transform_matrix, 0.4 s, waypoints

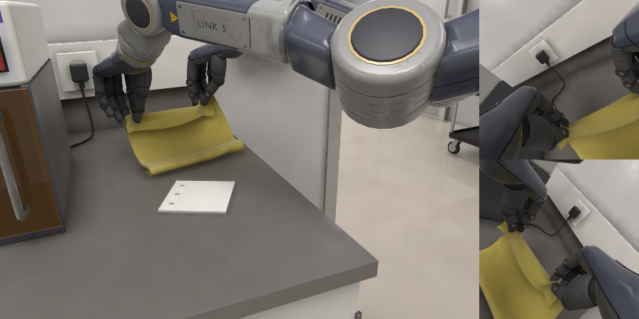R 720 29 104, 22 0 -98, 98 0 22, 0, tips 17 46 122, 23 59 127, 3 54 125, -12 48 121, -28 50 109. L 791 154 104, 18 -12 -98, -91 37 -21, 0, tips 15 -38 125, 22 -53 126, 5 -51 127, -12 -47 122, -27 -49 109. Camera 333 671 277, 41 -83 -38, -91 -42 -4
right matrix: -0.004 0.975 0.222 0.720 1.000 0.003 0.005 0.029 0.004 0.222 -0.975 0.104; gripper: 0.000; thumb: 0.017 0.046 0.122; index: 0.023 0.059 0.127; middle: 0.003 0.054 0.125; ring: -0.012 0.048 0.121; little: -0.028 0.050 0.109
left matrix: -0.382 -0.906 0.182 0.791 -0.923 0.366 -0.118 0.154 0.040 -0.214 -0.976 0.104; gripper: 0.000; thumb: 0.015 -0.038 0.125; index: 0.022 -0.053 0.126; middle: 0.005 -0.051 0.127; ring: -0.012 -0.047 0.122; little: -0.027 -0.049 0.109

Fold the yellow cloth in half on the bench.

right matrix: -0.003 0.986 0.164 0.708 0.999 -0.004 0.040 0.035 0.040 0.164 -0.986 0.063; thumb: 0.020 0.077 0.103; index: 0.019 0.031 0.114; middle: 0.005 0.042 0.119; ring: -0.012 0.049 0.121
left matrix: -0.375 -0.917 0.136 0.779 -0.927 0.368 -0.077 0.161 0.021 -0.155 -0.988 0.063; thumb: 0.021 -0.081 0.100; index: 0.018 -0.027 0.113; middle: 0.005 -0.036 0.119; ring: -0.012 -0.048 0.122
